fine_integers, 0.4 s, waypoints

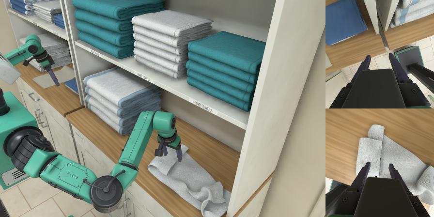R 522 -346 80, 29 9 -95, 28 -96 0, 56. L 398 412 184, 24 -7 -97, -26 -96 1, 55. Camera -37 -865 810, 58 60 -55, 72 -69 0
52171,-34598,8001,-30274,-4270,-4769,5559,39762,41202,18386,30499,-4060,3918,5500

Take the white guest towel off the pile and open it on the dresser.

53615,-33170,3444,-29792,-3847,-4545,5777,39766,41222,18375,30493,-4057,3918,5500
